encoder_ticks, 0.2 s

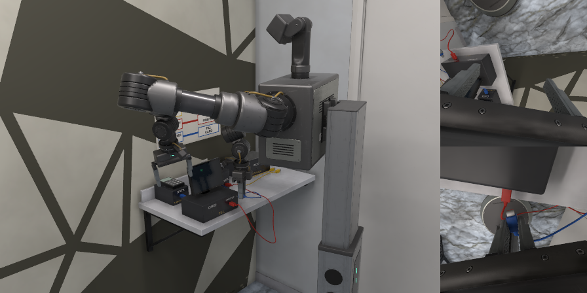R joints 79 17 -115 124 -71 -24 9, 338 -133 87, -1 1 -100, 9 -100 -2, 16. L joints 110 42 -118 126 -56 3 134, 444 214 266, 5 -24 -97, 63 76 -16, 110. Torso joints 893. Base. Camera -385 1411 784, 45 -85 -27, -89 -46 -3
2946,2238,741,3454,1243,1780,2155,16,3304,2522,709,3484,1409,2086,3573,110,893,0,0,2048

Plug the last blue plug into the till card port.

2965,2131,731,3367,1260,1813,2339,0,3304,2523,709,3483,1410,2086,3571,110,893,0,0,2048
